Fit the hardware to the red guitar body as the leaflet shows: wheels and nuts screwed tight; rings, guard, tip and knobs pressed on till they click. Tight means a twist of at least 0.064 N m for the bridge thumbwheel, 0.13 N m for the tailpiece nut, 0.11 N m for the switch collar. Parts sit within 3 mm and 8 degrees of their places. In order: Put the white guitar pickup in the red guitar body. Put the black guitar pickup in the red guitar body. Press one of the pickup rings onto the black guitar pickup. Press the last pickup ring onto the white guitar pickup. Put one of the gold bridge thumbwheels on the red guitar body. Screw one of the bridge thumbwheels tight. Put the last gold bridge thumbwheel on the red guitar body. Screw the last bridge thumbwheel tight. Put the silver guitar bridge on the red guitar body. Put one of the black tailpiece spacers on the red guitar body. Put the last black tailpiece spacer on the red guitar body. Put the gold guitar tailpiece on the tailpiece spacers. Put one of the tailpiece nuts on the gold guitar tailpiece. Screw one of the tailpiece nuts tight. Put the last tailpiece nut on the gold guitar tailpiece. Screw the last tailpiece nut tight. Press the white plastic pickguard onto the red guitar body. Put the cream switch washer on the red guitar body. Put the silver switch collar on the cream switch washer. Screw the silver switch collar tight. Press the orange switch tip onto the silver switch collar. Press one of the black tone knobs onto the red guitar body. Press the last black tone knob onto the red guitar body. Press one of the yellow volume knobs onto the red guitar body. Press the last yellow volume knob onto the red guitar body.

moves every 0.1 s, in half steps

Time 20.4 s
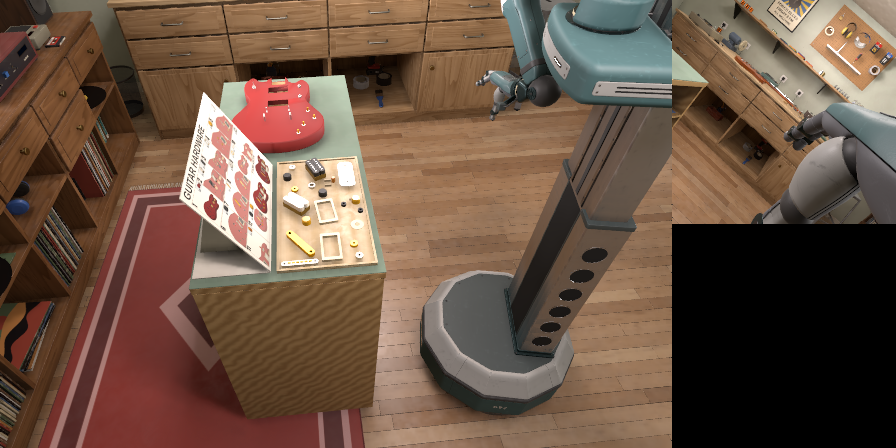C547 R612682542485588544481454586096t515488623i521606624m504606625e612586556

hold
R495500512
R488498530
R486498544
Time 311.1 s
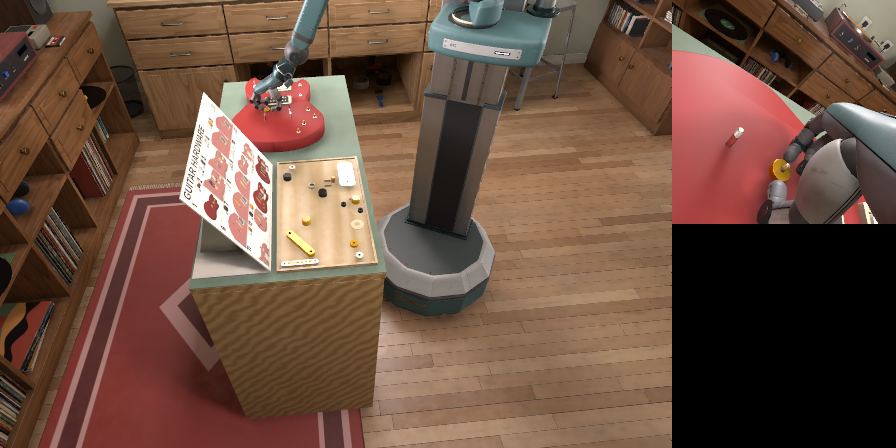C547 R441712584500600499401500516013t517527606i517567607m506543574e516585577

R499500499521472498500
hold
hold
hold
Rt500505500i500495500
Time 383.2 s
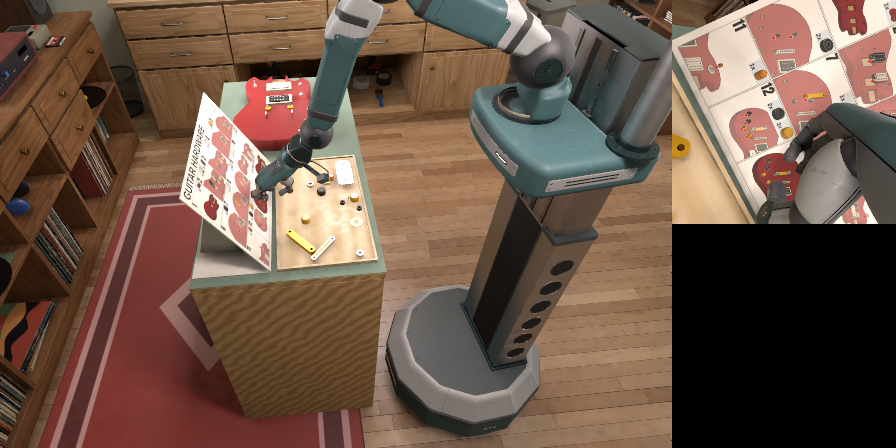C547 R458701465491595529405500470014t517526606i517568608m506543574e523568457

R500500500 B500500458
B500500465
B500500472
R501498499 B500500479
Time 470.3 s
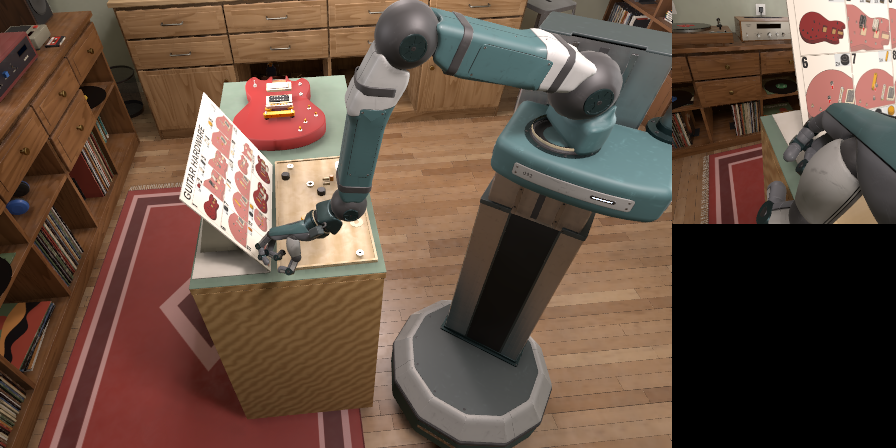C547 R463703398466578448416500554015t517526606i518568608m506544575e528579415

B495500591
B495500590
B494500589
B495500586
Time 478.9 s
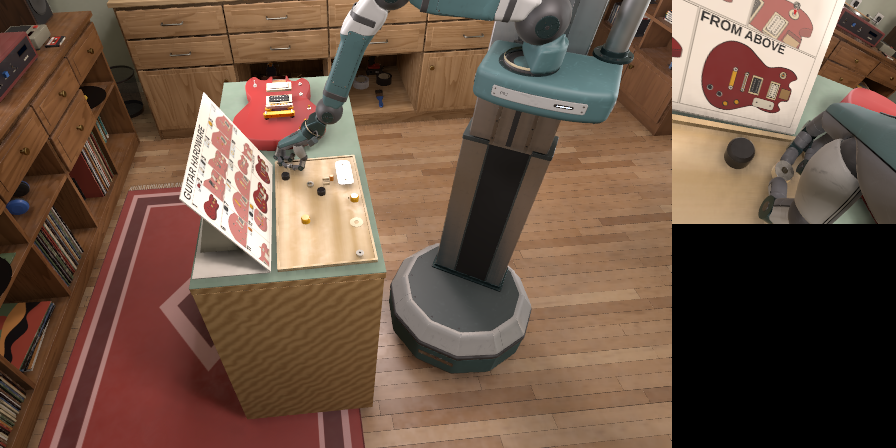C547 R463722516492598480409500541007t518530606i518560608m506544572e532591512

Rt500503499m500500497
Rm500500497
Rm500500497
Rm500500497
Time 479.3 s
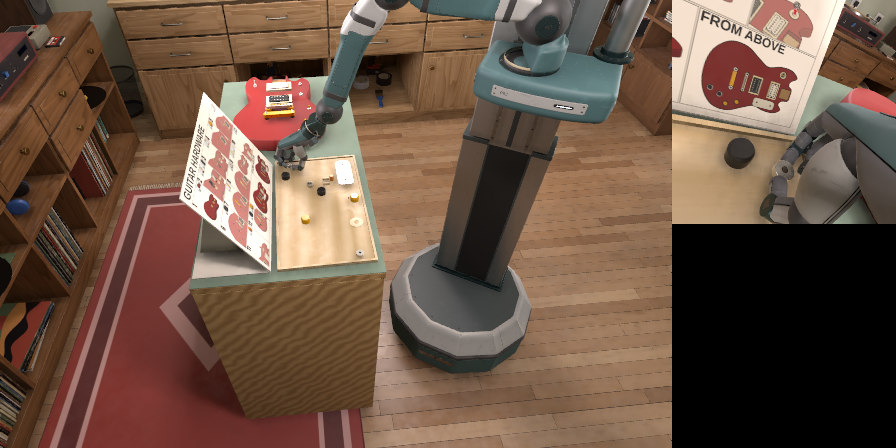C547 R463722516492598480409500541006t518531606i518560608m507544568e532592512

hold
Rm500500497
hold
R497488503
R496468510
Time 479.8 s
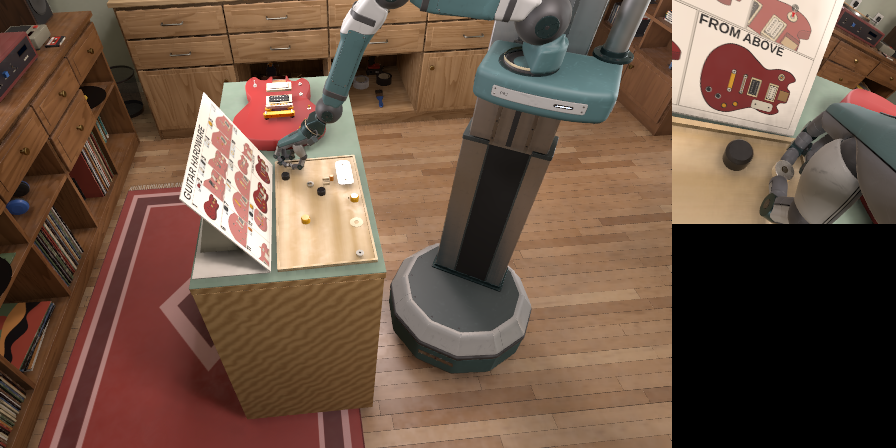C547 R463720516491598480409500541006t518531606i518560608m506544566e532591512

R487456532500506500500m500501499
R477456563500510500500
R467464586500514500500
R460470599500516500500
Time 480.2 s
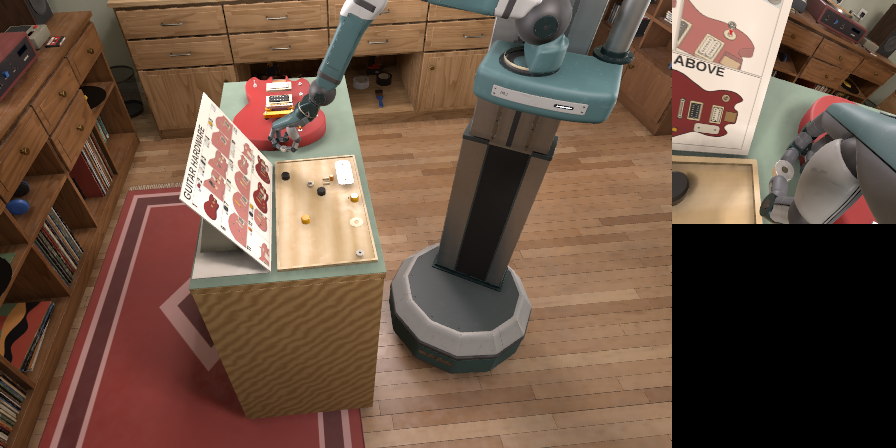C547 R457712529490598481412500548006t518531606i518560608m506545565e534586517

R460476605500516500500
R462478606500516500500
R462480606500514500500
R462480606501514501500
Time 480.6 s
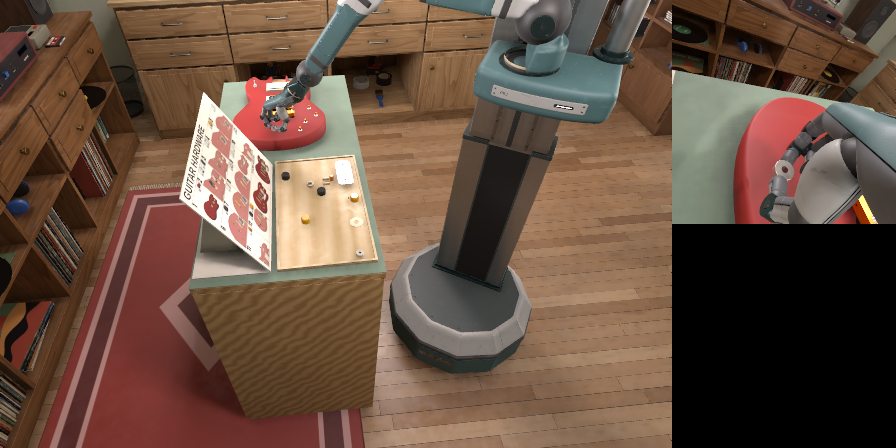C547 R449708551488598482418501557006t518531606i518560608m506545565e536590526

R463480602501512501500
R464480598501512501500
R472484580500510500500
R481490559500508500500
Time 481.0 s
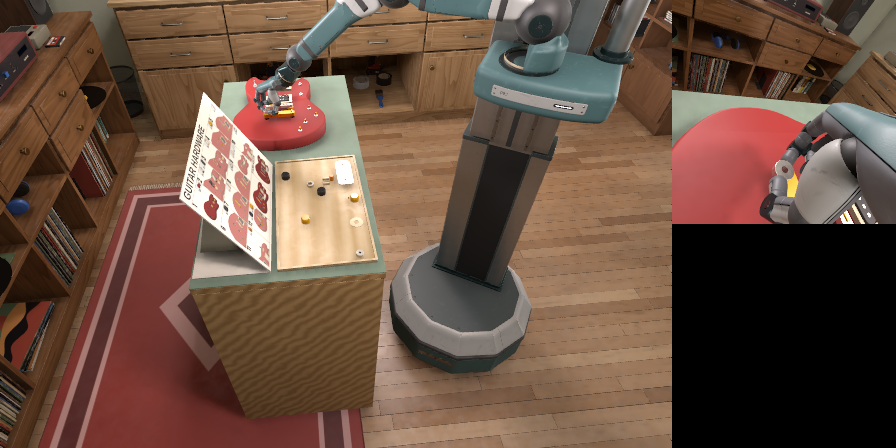C547 R442704568487598483423501564006t518531606i518560608m506545565e537599533

R490494534
R496496516
R500500506501500501500
hold
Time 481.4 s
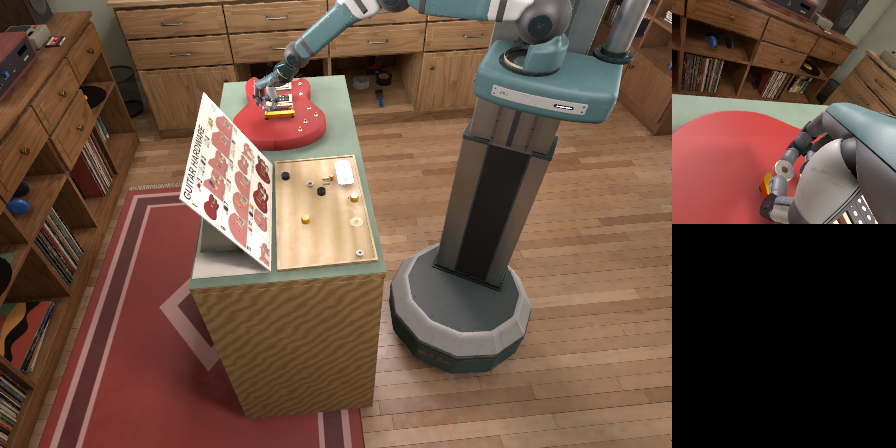C547 R441704572487598484424500564006t518531606i518560608m506545565e538602535

R500500500
hold
R500498497
hold
hold
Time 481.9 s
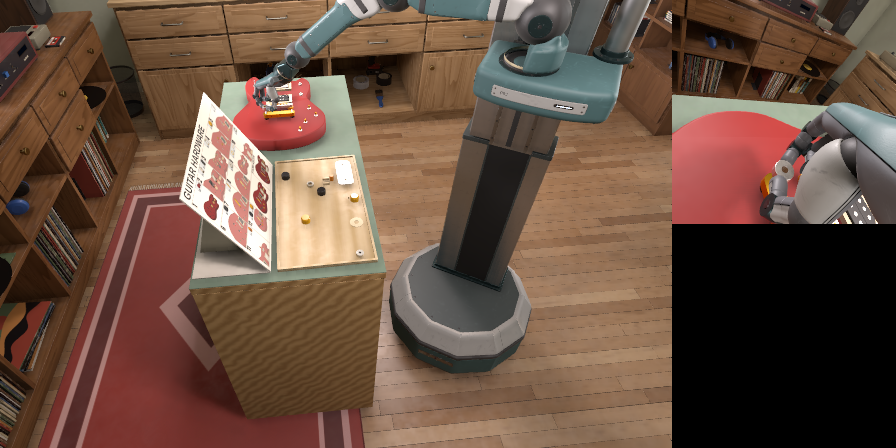C547 R441704571486598484424500564006t518531606i518560608m506545565e538601535

R500506500
R500510500500500503500
R500514500
R500512500
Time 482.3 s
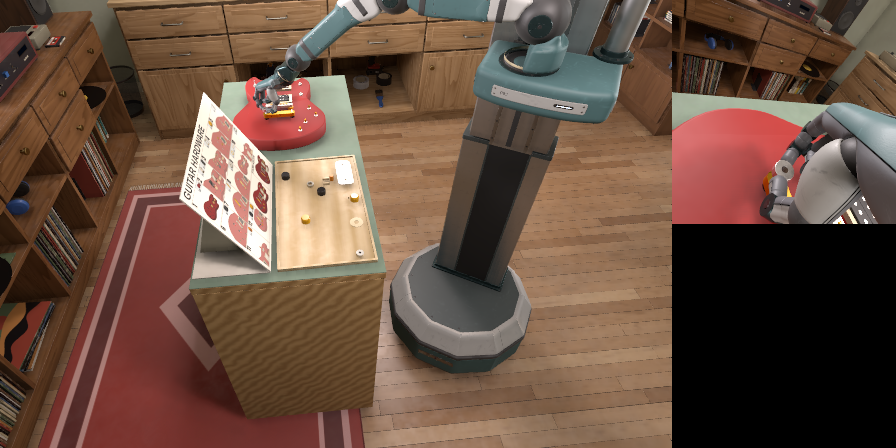C547 R441706571485598484424499565006t518531606i518560608m506545565e538603535

hold
hold
hold
R499500499
R499502501501500501500
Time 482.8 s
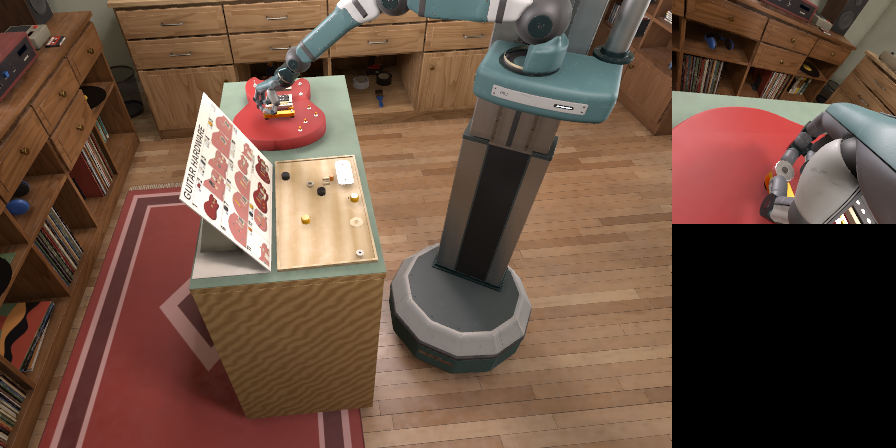C547 R441706571485598484424499565006t518531606i518560608m506545565e538604535

hold
R500502500
hold
R499502501
hold
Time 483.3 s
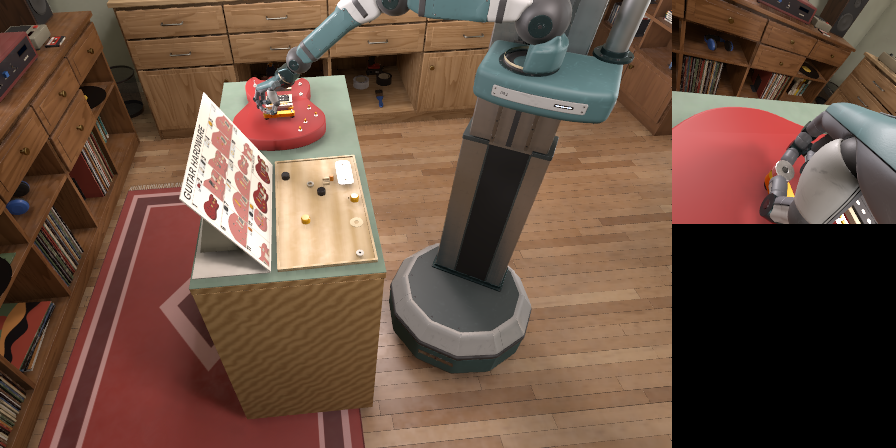C547 R441707571484598484424498564006t518531606i518560608m506545565e538604535

hold
Rt499501499
Ri500499500
Rt500499500i500501500
Rt500497500i500503500
Rt500496500i500503500
hold
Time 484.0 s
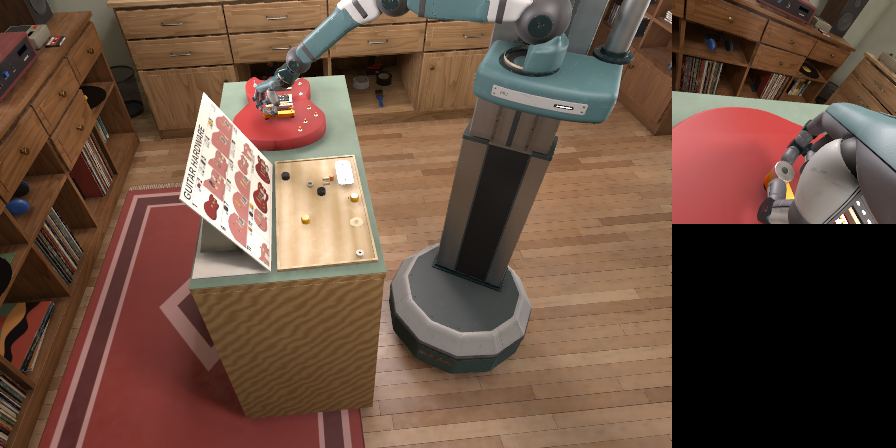C547 R441707572484598484424498564011t518528606i518563608m506545565e538604535

hold
Rt500501500i500502500m500499502
R501498499m500499505
Rm500499507
Rm500500506
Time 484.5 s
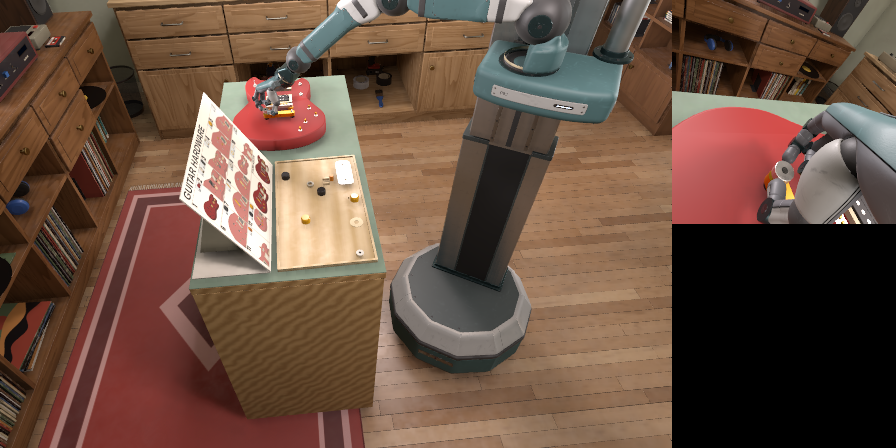C547 R441707572485598484424498564011t518528606i518565608m506544571e538604535

Rm500500504
R506502503496506502500
R512502508493510502500m500500502
R512502511492512503500
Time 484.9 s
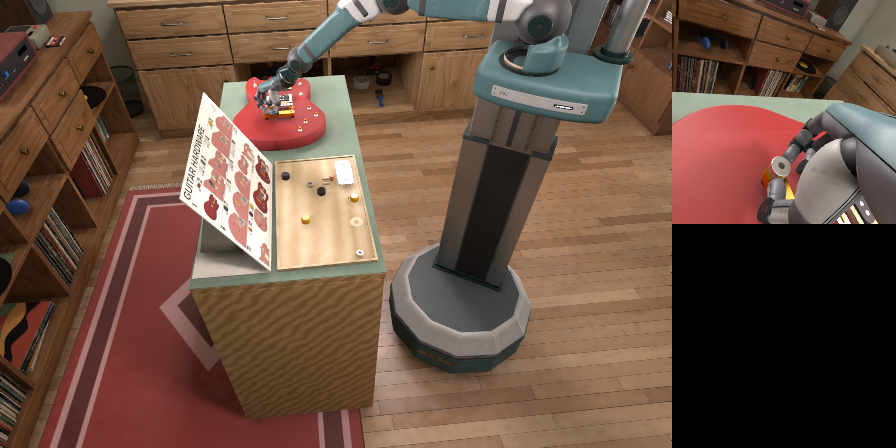C547 R442707572483597482427500568011t518528606i518565608m506544574e538603535

R510502509494510503500
hold
R501500501499502501500
hold
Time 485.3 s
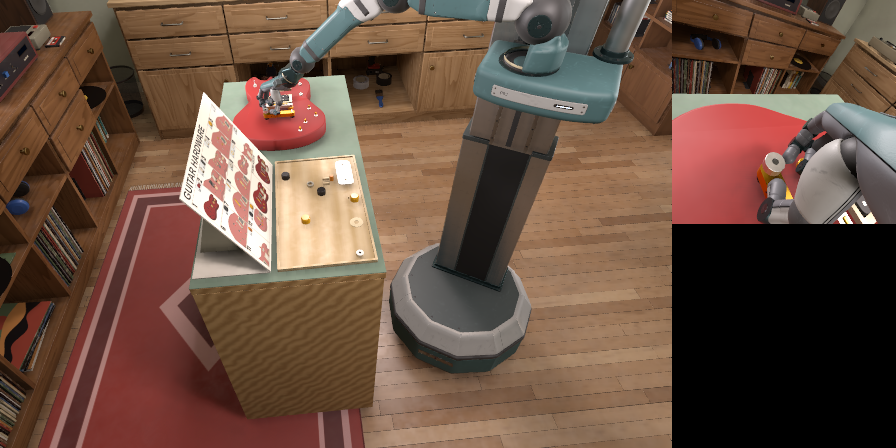C547 R443707573481596481429500571011t518528606i518565608m506544574e538603536

hold
R493498513
R485498519500502500500
R485500502500500500500
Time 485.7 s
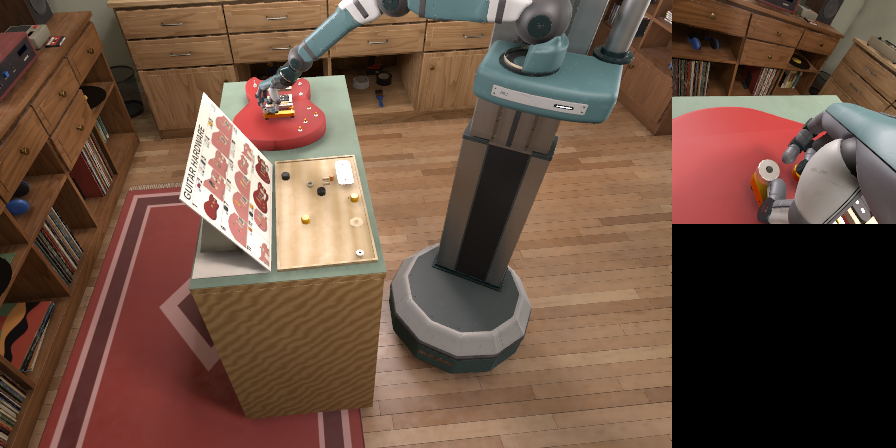C547 R442707575481596481430500571011t518528606i518565608m506544574e539605536

R486500479500496500500
R478498474500494500500
R469500477
R491500475500496500500
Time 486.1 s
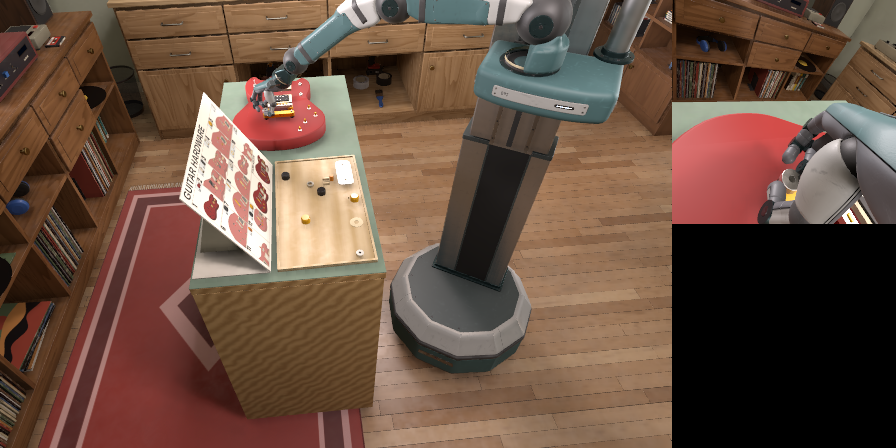C547 R437707570481596480428500569012t517527607i518565608m506544574e537608534

R521500471t502502499
R532500489500500500500
R523502513500504500500t500501500
R524504525t499500500i499498499
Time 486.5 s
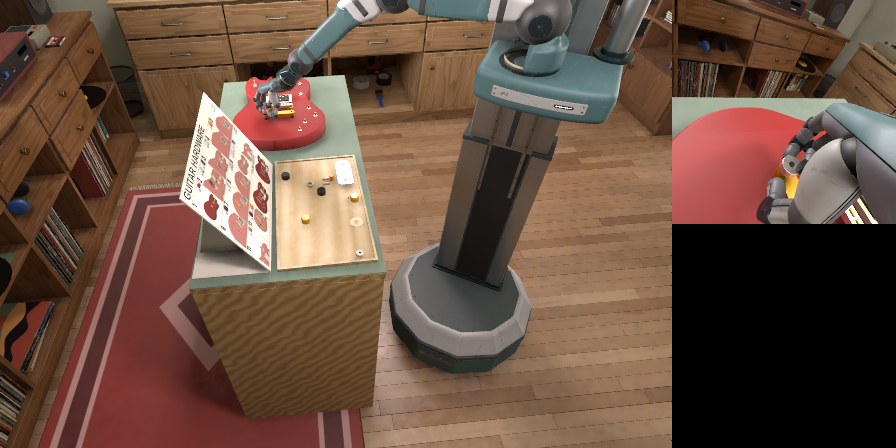C547 R442707570481596481428500569012t518529606i518568609m506544574e538602534

R529502519500504500500
R507498525500504500500i500496498
R477498531500504500500
R469502513500500500500i500499500
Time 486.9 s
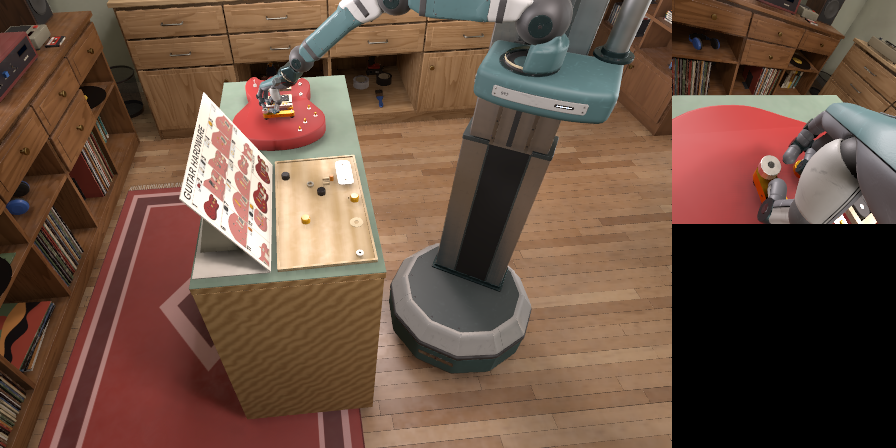C547 R441707575481596481430500571011t517528606i518565607m506544574e538604536

R481502485500496500500
R479498475
R472498480500496500500
R492500476500496500500t503502499
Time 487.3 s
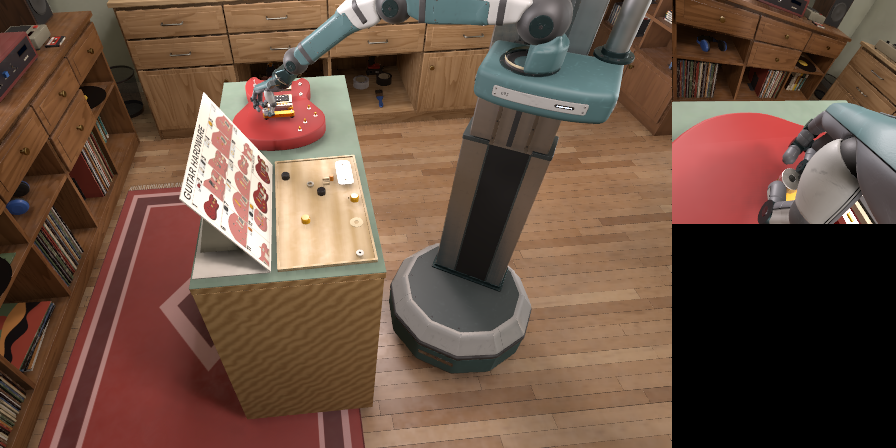C547 R437707570482596480427500569012t517527607i517565608m506544574e537608534

R521498471
R531500490500500500500
R522500515500504500500t499500500
R525504523i500498499
